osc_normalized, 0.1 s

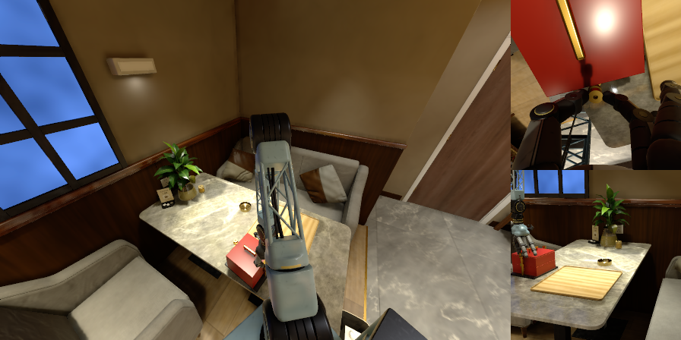R 383 -197 162, 0 0 -100, -4 -100 0, 21, tips 0 -24 176, 30 113 166, 0 21 177, -30 114 165. Base. Camera 12 150 1089, 67 -50 -55, -60 -80 0

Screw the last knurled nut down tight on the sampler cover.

[0.000, -0.001, -0.006, 0.010, -0.009, -0.330, 0.92, 0.000, 0.000, 0.000, 0.000, -0.014, 0.010, 0.000, 0.000, 0.000, 0.000, -0.013, 0.010, 0.000, 0.000, 0.000]
